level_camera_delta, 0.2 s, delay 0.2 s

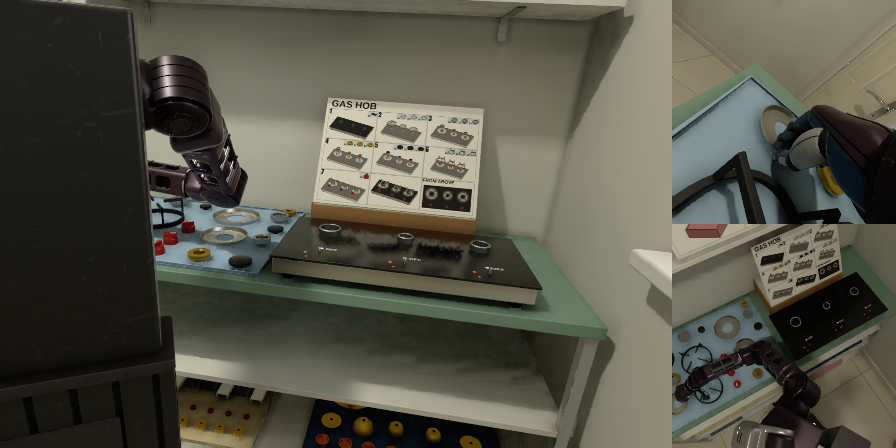R -603 399 1001, -14 99 4, -96 -15 24, 0, tips 13 33 104, 19 43 105, 6 43 104, -8 33 53, -18 33 48. Base. Camera 417, 2 33 94, 100 -6 0

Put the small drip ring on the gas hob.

R502487501500501503501t507543468i496480488m498481487r500500497l500501497 B500500500
